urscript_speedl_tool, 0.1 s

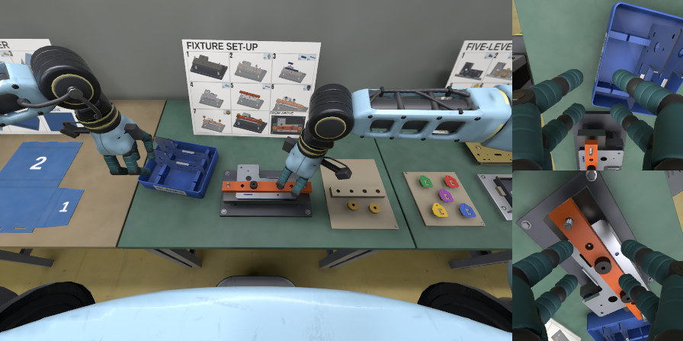R 93 451 250, -11 99 0, -54 -6 -84, 41, tips 18 -29 131, 19 28 131, -19 29 131, -19 -28 131. L -271 405 271, 0 100 1, 0 -1 100, 25, tips 19 20 131, 19 -20 131, -19 -20 131, -19 21 131. Base. Head 0 58. Camera 583, 0 85 53, 100 0 0

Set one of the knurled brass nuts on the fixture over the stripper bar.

speedl(in_tool([0.082, -0.063, -0.003, 0.03, 0.05, 1.26]), a=5) # right
rq_move(161) # right
set_thumb([0.000, 0.000, 0.000]) # right
set_index([0.000, 0.000, 0.000]) # right
set_middle([0.000, 0.000, 0.000]) # right
set_ring([0.000, 0.000, 0.000]) # right
speedl(in_tool([0.000, 0.000, 0.000, 0.00, 0.00, 0.00]), a=5) # left
rq_move(198) # left
set_thumb([0.000, 0.000, 0.000]) # left
set_index([0.000, 0.000, 0.000]) # left
set_middle([0.000, 0.000, 0.000]) # left
set_ring([0.000, 0.000, 0.000]) # left
set_base([0.000, 0.000, 0.00])
set_head([0.00, 0.00])
